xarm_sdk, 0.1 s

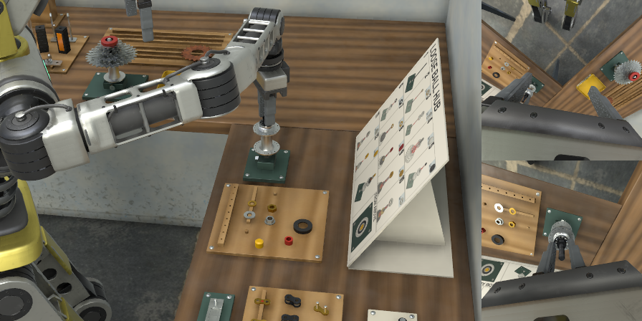R 534 -14 127, 0 0 -100, 5 100 0, 24. L 319 121 324, 0 0 -100, 0 100 0, 110. Base. Camera 1 -1300 1046, 28 75 -60, 93 -36 -3
right.set_servo_cartesian([533.9, -14.1, 127.1, 180.0, 0.0, 177.1])
right.set_gripper_position(188)
left.set_servo_cartesian([319.3, 121.3, 323.8, -180.0, 0.0, -180.0])
left.set_gripper_position(850)
base.move(0.0, 0.0, 0.0)

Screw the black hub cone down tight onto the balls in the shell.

right.set_servo_cartesian([533.9, -14.1, 126.1, 180.0, 0.0, 180.6])
right.set_gripper_position(87)
left.set_servo_cartesian([319.2, 121.3, 323.9, -180.0, 0.0, -180.0])
